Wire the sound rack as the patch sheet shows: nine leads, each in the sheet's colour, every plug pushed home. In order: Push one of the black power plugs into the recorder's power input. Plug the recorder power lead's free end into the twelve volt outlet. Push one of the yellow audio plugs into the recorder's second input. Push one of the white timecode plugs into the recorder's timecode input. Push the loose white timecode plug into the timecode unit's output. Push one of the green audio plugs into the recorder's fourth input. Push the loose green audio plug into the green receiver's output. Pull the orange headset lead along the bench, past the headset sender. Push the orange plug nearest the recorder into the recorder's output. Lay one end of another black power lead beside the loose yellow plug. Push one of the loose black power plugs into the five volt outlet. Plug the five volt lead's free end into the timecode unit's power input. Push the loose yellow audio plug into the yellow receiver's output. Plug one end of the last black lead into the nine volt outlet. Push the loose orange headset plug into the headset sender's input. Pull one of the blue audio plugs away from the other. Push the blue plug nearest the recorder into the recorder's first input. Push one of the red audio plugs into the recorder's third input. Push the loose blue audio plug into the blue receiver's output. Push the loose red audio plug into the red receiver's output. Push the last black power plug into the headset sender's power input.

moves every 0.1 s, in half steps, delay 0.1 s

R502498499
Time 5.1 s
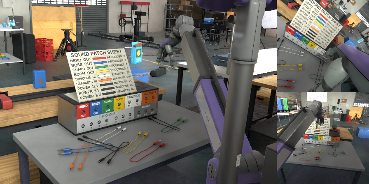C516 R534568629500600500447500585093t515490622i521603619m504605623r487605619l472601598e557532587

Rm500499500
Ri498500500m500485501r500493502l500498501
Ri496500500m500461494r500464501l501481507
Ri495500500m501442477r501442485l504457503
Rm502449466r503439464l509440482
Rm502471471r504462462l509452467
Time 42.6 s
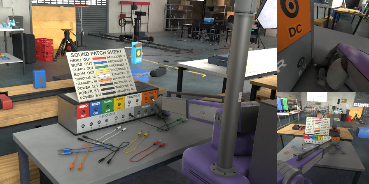C516 R541687742467586539575499566000t518535604i519559604m506536587r492531578l482532570e547640678

Rl502499496
Rt500503499i501495498m500498496r500499496l502499496
Ri501496498m500498496r500499496l502499496
Rt500501500i501497499m500498496r500499496
R500500500m500499496r500499496l500500498
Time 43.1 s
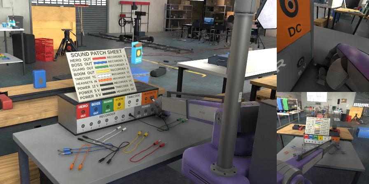C516 R541687742467586539575499566000t518536604i519558604m507533580r492530573l484530564e547640678

Rt499502499i500496498r500499496
Rm500500497l500501499
Rt499502498m500500497r500500497l501501499
Rm500500497r500500497l501500498
Rt500502498m500500497r500500497
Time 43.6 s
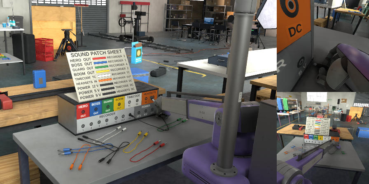C516 R541687742467586539575499566000t518536604i519558604m507533575r492529569l483531561e547640678

Rr500500496
Ri501495497l500500499
hold
hold
R502490499l501500501
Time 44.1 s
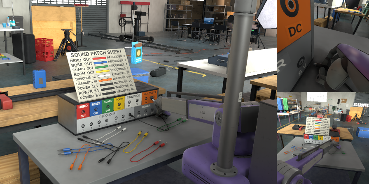C516 R541687742467586539575499566000t518536604i519558604m507533574r492529566l483531559e547640678

R501480497t499504497i501493496m500500499r499500497l501500500
R499470498i501494497m500500498l501500499
R497468497t499502499i501496498
R492470492l501500501
R487474484499500503500m500500501r500501500
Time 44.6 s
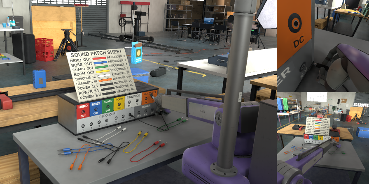C516 R540681741467586539575499566000t518536604i519558604m507533572r492529565l483531558e546635677

R481478476497500503500l501500502
R474482470496502506500
R465486458493502509500
R457490449491502510500
R447494442491502510500
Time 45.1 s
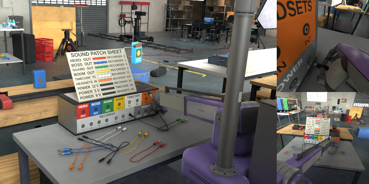C516 R533678733462585536576506565000t518536604i519558604m507533573r492530566l483531559e541630671

R443496442491502510500t500502498m500500501
R440492441491502510500
R443488444489502511500
R451488451491502510500t500503497i501495497m500500499r500500498
R458492462491502510500t500504497i501494497m500500498r500500497l501500500
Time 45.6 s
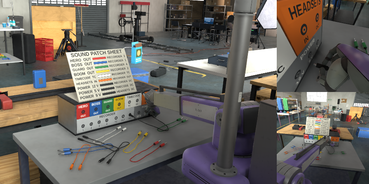C516 R518676718456584531577518562000t518536604i519558604m507533574r492530566l483531559e532626661

R463492474t500503497i501495497m500500497l500500499
R469492487497500503500t499502498i500496498m500500499
R475492502m500500501r499500499l501500501
R483494512l501500502
R494496511t500502498m500500502r500500501
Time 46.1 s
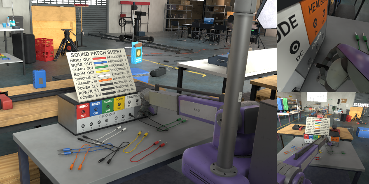C516 R510675716453584529576522561000t517536604i519558604m507533572r492529565l483530558e526624660

hold
hold
hold
hold
Rt500504497i501493497l501501502
R501500502t500507495i502491494r499500498l501501501
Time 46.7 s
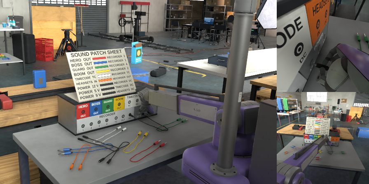C516 R510675717453584529576522561000t518536604i519558604m507533573r492529566l483530559e526624661

R502500504501502502500m500500498l501500499
R502498506t500509494i502490494r499500497
R502498504m500500497
R501498502i502491495l500500499
R499498503
